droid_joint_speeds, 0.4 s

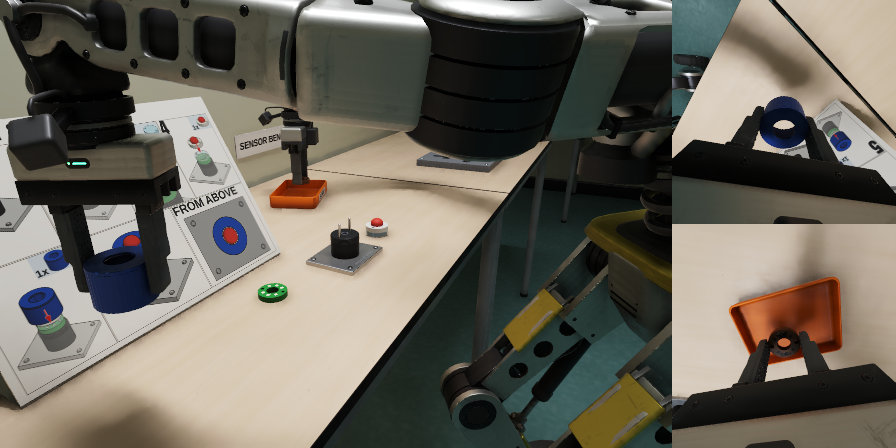R joints 83 64 -89 75 -92 84 -157, 481 -452 61, 0 0 -100, -23 -97 0, 42. L joints 88 19 -73 43 76 -100 106, 608 208 146, 0 0 -100, 99 -11 0, 55. Torso joints 302. Base. Camera 429 561 320, -3 -93 -35, -100 4 -3

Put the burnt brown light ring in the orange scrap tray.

[-0.01, 0.01, 0.01, -0.03, 0.00, -0.01, 0.20, 0.71, 0.00, 0.00, 0.00, 0.00, 0.00, 0.00, 0.00, 0.58, 0.000, 0.000, 0.000, 0.000]
